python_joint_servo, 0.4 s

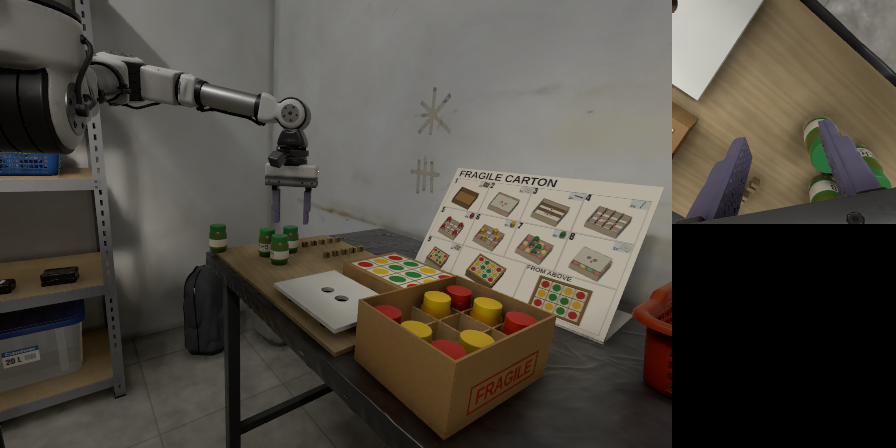R joints -74 105 94 117 78 80 87, 661 118 140, 0 -1 -100, -79 61 -1, 54. Torso joints 598. Base. Camera 300 -546 302, 58 79 -22, 81 -58 6
arm.servo_j([-1.296, 1.825, 1.634, 2.035, 1.364, 1.397, 1.512])
arm.gripper.move(0.054)
torso.move(0.598)
base.move(0.000, 0.000, 0.000)

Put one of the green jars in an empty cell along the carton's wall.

arm.servo_j([-1.367, 1.805, 1.668, 1.951, 1.390, 1.399, 1.617])
